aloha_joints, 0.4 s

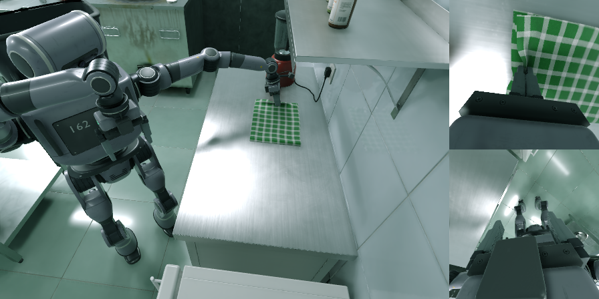R joints 135 -4 -104 62 -43 98 -116, 401 37 1217, 0 0 -100, 0 -100 0, 94. L joints 74 93 -92 40 -69 63 -15, 249 829 919, 25 17 -95, 67 -74 4, 6. Torso joints 386. Camera 939 -52 1704, -55 42 -72, 61 79 -1
[1.297, 1.631, -1.614, 0.691, -1.198, 1.099, -0.259, 0.07, 2.349, -0.074, -1.808, 1.075, -0.758, 1.713, -2.028, 1.00, 0.386]

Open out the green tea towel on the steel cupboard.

[1.335, 1.669, -1.488, 0.790, -1.366, 1.188, -0.160, 0.06, 2.349, -0.074, -1.807, 1.075, -0.758, 1.713, -2.028, 1.00, 0.386]
